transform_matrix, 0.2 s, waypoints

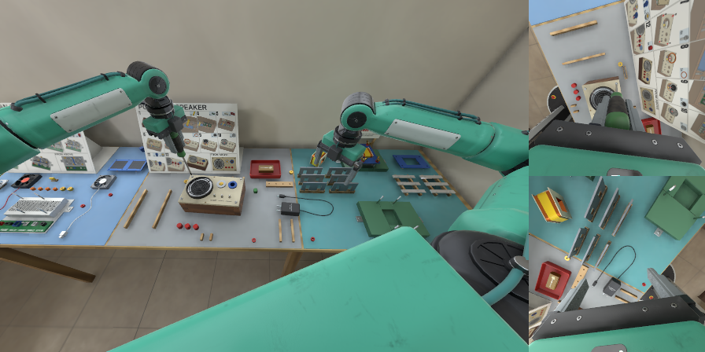R 424 -373 185, 0 0 -100, -94 -34 0, 110. L 665 86 231, 3 3 -100, 72 -70 0, 29. Base. Head -20 49. Camera 129 -29 610, 62 -23 -75, -34 -94 0
right matrix: 0.340 -0.940 0.004 0.424 -0.940 -0.340 0.003 -0.373 -0.001 -0.004 -1.000 0.185; gripper: 0.110
left matrix: 0.696 0.717 0.029 0.665 0.717 -0.697 0.033 0.086 0.043 -0.002 -0.999 0.231; gripper: 0.029
base: 0.000 0.000 0.000
head: -0.351 0.849

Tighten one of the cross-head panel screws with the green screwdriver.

left matrix: 0.295 0.955 0.010 0.663 0.954 -0.295 0.043 0.087 0.044 -0.004 -0.999 0.230; gripper: 0.000
head: -0.352 0.849
